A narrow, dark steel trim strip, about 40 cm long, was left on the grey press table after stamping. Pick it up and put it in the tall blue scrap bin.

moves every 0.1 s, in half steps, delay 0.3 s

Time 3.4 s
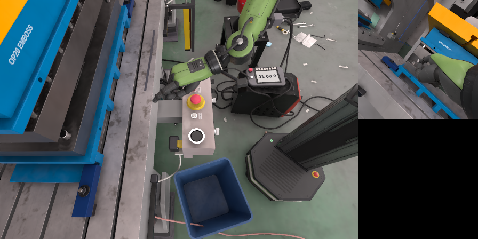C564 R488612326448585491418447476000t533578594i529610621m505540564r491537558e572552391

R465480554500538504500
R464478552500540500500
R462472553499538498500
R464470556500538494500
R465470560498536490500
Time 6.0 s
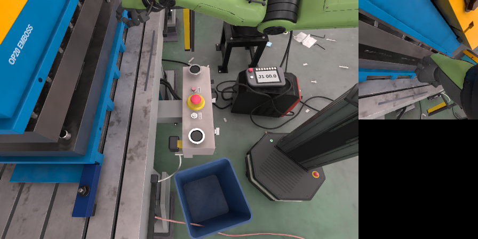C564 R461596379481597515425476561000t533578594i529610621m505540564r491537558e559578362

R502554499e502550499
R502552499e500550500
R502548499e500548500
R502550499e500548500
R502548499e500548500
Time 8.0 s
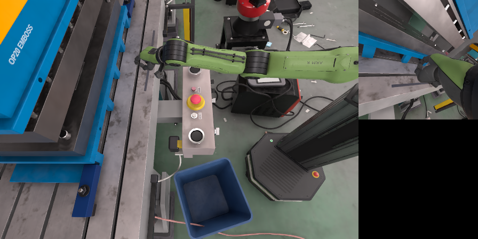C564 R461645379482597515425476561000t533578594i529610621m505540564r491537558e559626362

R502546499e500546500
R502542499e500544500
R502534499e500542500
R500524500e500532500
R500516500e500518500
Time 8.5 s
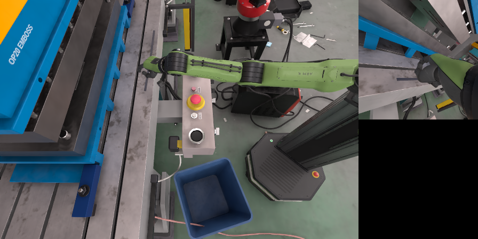C564 R460657379481597515425476561000t533578594i529610621m505540564r491537558e559638362

hold
hold
hold
R499520498
R499538496501502497500
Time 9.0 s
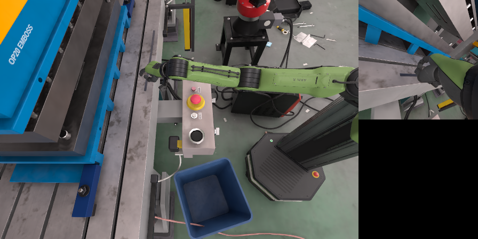C564 R461663379481597515425476561000t533578594i529610621m505540564r491537558e559645362

R499544496
R499536498
R499528498498502501500
R501520497
R501514497498502501500
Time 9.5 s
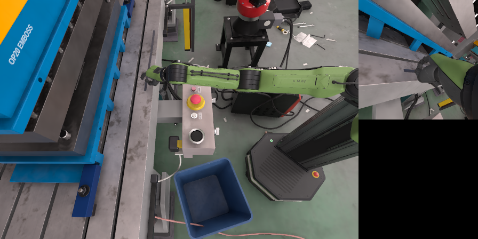C564 R460670379482597515425477561000t533578594i529610621m505540564r491537558e560647362

R501510497498502501500
R506506498498504501500
R513502495500506500500
R521500494500510500500i500499501
R527500492499512498500
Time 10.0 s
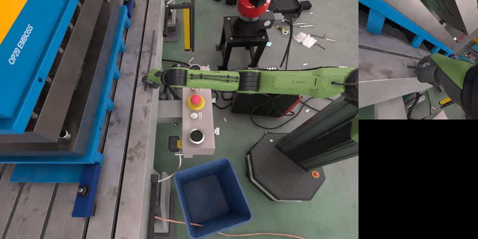C564 R460674378482597514426477563000t533578594i529610621m505540564r491537558e560649361

R533500492501514497500
R538500492501516497500
R536502493501514497500i499498501
R528502496501512497500
R521502499502508499500
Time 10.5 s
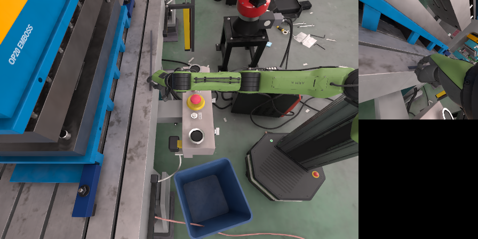C564 R467674377484597517433477570000t533578594i529611621m505540564r491537558e562652364

R513500500500506500500
R506498500500504500500
R502494499i500499500
R502484499501500502500
R499474498500500504500i500501499
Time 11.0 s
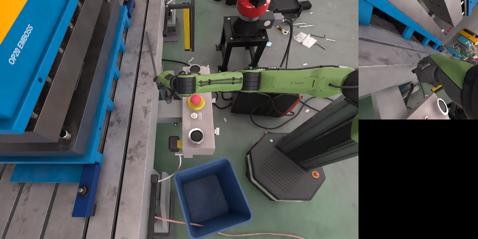C564 R472674376486597519439476575000t533578594i528610622m505540564r491537558e564654367

R493478498504494509500
R489488498510488515500
R483496496516482520500
R482494492517478522500
R481496488517474522500
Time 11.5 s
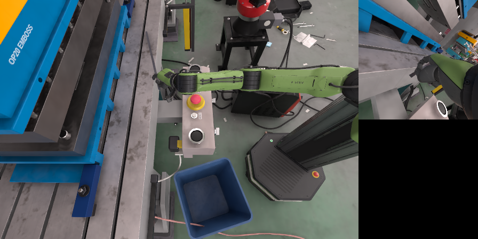C564 R472670376481596520439472574000t533578594i528610621m505540564r491537558e564653368

R480496486515474522500
R481498488514472520500
R479496491514470520500
R479498495513470518500
R479498495511468517500
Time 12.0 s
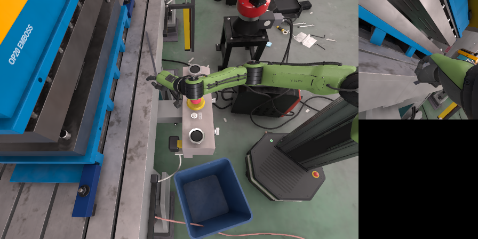C564 R466669374458587527433450555000t533578594i528610621m505540564r491537558e569655377

R480498497510466515500
R480496499509466514500
R481494501508464510500
R481496501505464507500
R482496503503462503500
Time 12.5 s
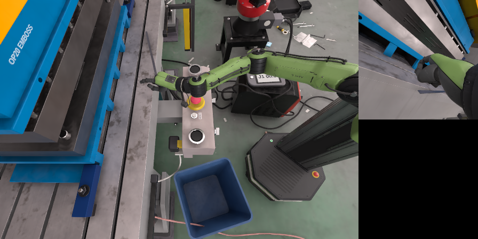C564 R460667373439576521429435529000t533578594i528610621m505540564r491537558e574649388

R484496504504462499500
R488492507503462497500
R492490507501462497500
R497488510500464496500
R504488511500464496500
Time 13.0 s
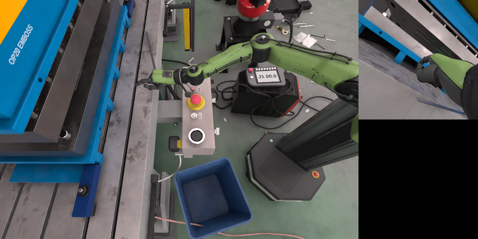C564 R455666373432574503426432502000t533578594i528610621m505540564r491537558e575636393

R509486514499464498500
R517484517497464499500
R524482519497464499500
R532480518497464499500
R539480519498464501500
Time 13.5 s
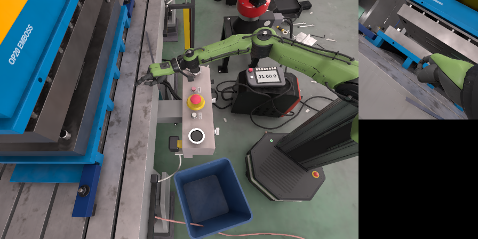C564 R456663375437575482428434478000t533578594i528610621m505540564r491537558e575630394

R545478522499466503500
R549476522497466503500
R552476519495468504500
R547480517497474503500
R537484514498480505500
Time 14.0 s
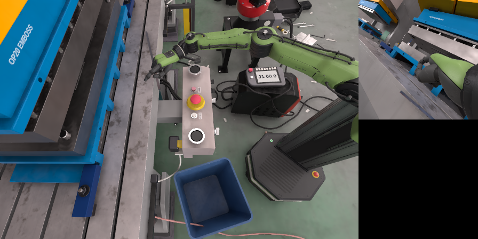C564 R465658380445574463439433458000t533578594i528610621m505540564r491537558e574630393

R522490507499488503500
hold
hold
hold
hold
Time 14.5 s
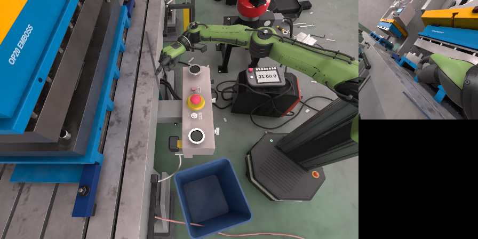C564 R475654383450572452449430450000t533578594i528610621m505540564r491537558e574630393

hold
Rt499494508i498499501m500501501
Rt497473524i494498502m500501504r500501502
Rt490436532i491497503m501502507r500501504
Rt487426521i490496502m501501507r500501504
Rt486440505i493496501m501501505r500501504
Rt490466496m500502504r500502504
Rt495485496
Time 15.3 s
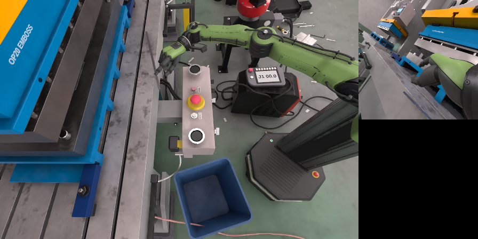C564 R475654383450572452449431450024t527536625i521609623m506541569r491538561e574630393

hold
hold
Rt500499500
hold
hold
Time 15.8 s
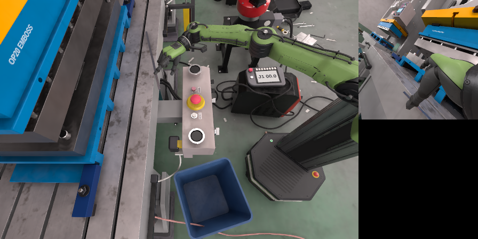C564 R474654383450572452449431450071t515488623i516605624m506543574r491540566e574630393

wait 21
R498508501495502504500t500506502i499489502
R494516502490506508500t500512502i499485502
R490530502483510511500i500485501
R487538500479512512500t500511500i500489500
R485546499476514515500t500508499i500490499
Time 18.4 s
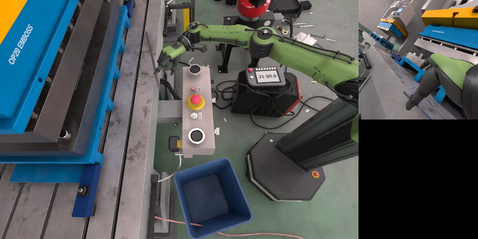C564 R474654383449571451449430451069t515489623i515602624m506543574r491540566e574630393

R485544499476516515500t500508499i500489500
R484544497478516515500t500510500i500495500
R484542497480516514500t500512500i500495500
R483536496483516511500t500511500i500495500
R485528495486514509500t500509500i500491500
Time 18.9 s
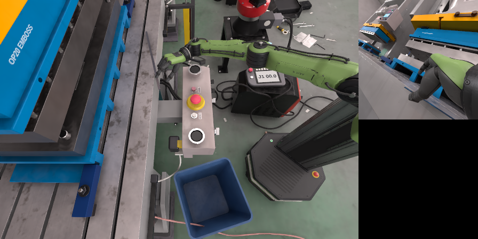C564 R471663383437555446453417470041t515506624i515581625m506543574r491540566e574644390

R490518495489510506500t500509500i500489500
R494512496493506505500t500510500i500495500
R496504500496504501500t500504500i500495500
Rt500504500
Rt500502499i500496499
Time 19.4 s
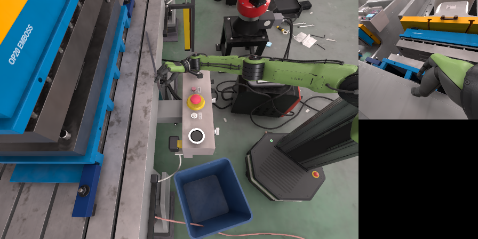C564 R466671382426541447459410489020t515522625i515570625m506543574r491540566e571653381

Rt500508498i501492498m500500498r500500498
Rt500504500i500496500m500500501r499500500
Rm500500501
Rt500501501i500499501
Rt500503500i501496500r500500501
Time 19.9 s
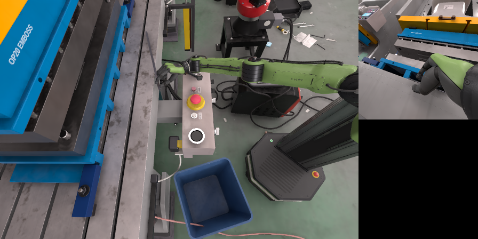C564 R466672382424540448459409491008t515530624i516563625m506543574r491540565e570654380

Rt500504500i501495500
Rt500504500i500495500
Rt500504500i500496500
Rt499504500i500495500
Rt500504500i501495500
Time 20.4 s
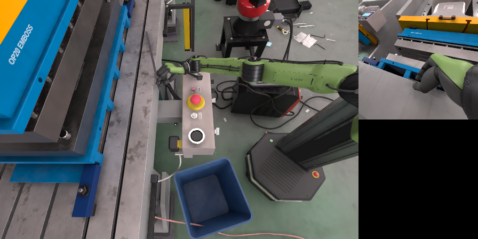C564 R466672382424540448459409491001t515534624i516558625m506543574r490540566e570654380

Rt500504500i500499500
Rt501504499i501495498
Rt501508497i502490496m500500497r500500498
Rt501514494i502487494r500500497
Rt502516494i502489495m500500497
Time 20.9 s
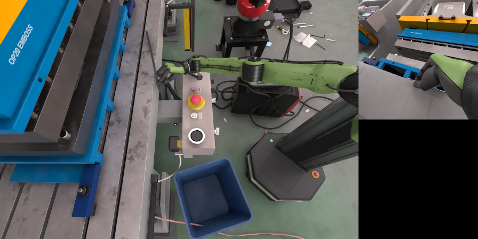C564 R466671382424540448459409491000t515539625i516553626m506543574r490540566e570654380

Ri502491496m500500497r500500497
Rm500500497r500500497
Rt501513495i502488495m500500497
Rt501511495i502486494m500500497r500501497
R502500499
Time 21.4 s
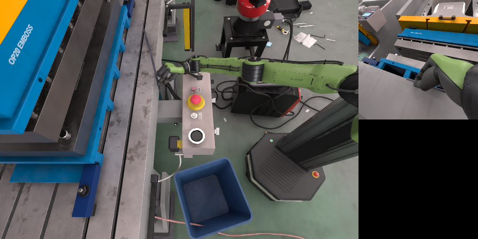C564 R466671382424540448459409491000t516540624i517551625m506543571r490540563e570654380

R506494498498496501500m500500497r500501497
R512486498496490500500
R522474496492482496500t500513496i499488495m500500497r500501498
R529466493489476493500
R537458490488470492500
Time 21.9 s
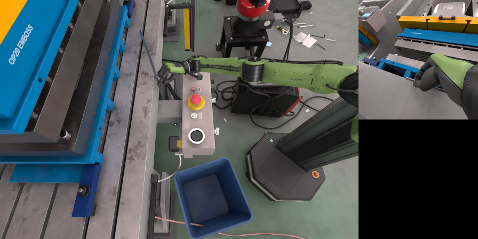C564 R466671382425539447459409491000t517540623i520551625m506543566r490541558e570654380

R543456488486468490500t501512495m500502499r500501499
R544452486486466490500
R545454483485466489500
R545452483488466490500
R545450483486466490500
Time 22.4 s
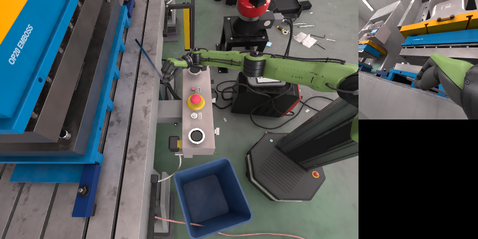C564 R475663380440537429456411490000t516541624i517552625m506544563r490543556e572650385

R547448482486466490500
R546446481486464492500
R547444478487464494500
R548442473489464498500
R546440470490464502500
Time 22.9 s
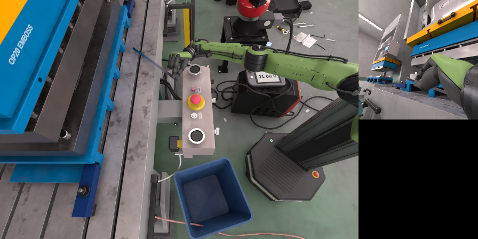C564 R487650375468532411451414487000t516541623i517552625m506545562r490543556e572644388

R545436466491464505500
R545436460493464511500
R543436454495464515500
R540436448496466518500
R540436442496466518500
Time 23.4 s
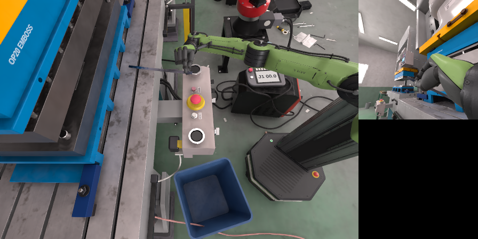C564 R500635368498523403455413480000t516541623i517552625m506545562r490543556e572639388

R540438431498468518500
R541444421499468515500
R543452415502468510500
R549460415501466504500
R553470418505466496500
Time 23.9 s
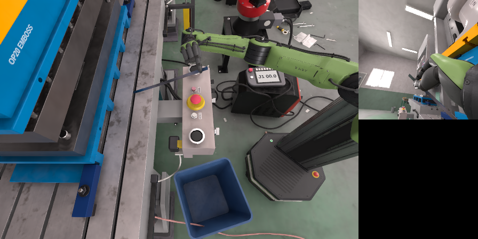C564 R511619355525522406476407472000t517540624i517552625m506545562r490543556e571636388

R552480423507466489500
R551494425511470483500
R548510424514474480500
R537534422517482477500
R527556419515490473500
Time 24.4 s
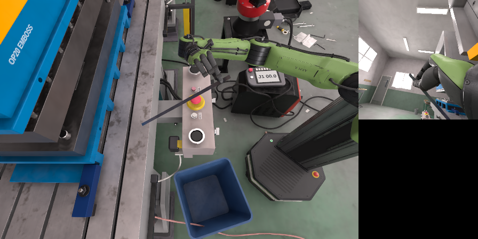C564 R526609334551525418486408463000t518540624i517552625m506545562r490543556e570637388

R518570418513498472500t498512495i502487494
R517576419511504472500
R519578420510508475500
R524578421508510476500
R524576422508514476500
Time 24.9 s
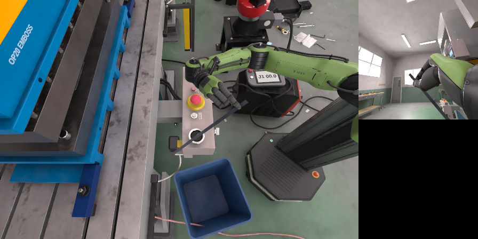C564 R536619315568522430475418449000t517540624i517552625m506545563r490543556e572643387

R527574424508518476500
R531574422512522476500
R532574426514524475500
R530570433515528477500
R529566440513530478500
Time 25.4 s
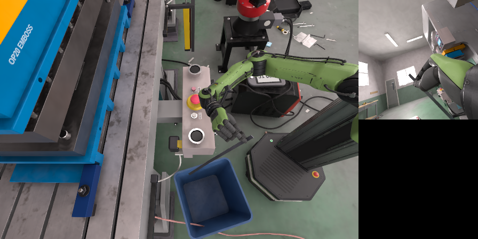C564 R543637295566512426453430447000t517540623i517551625m506545563r490543556e576654388

R523562448512532481500
R520558456510534481500
R516556464509536484500
R514552469508536486500
R512550474505536490500
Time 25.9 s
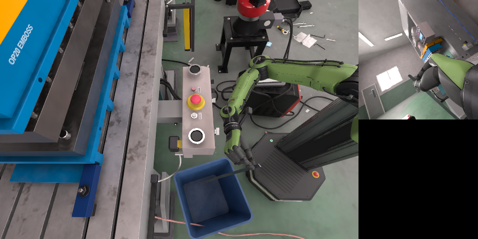C564 R551654278549509413429447454000t516540623i517551625m506545563r490543556e584664390

R510546475503536490500
R506548476503536490500
R503548475502536489500t498512496
R500554472504536488500
R496558467508534486500
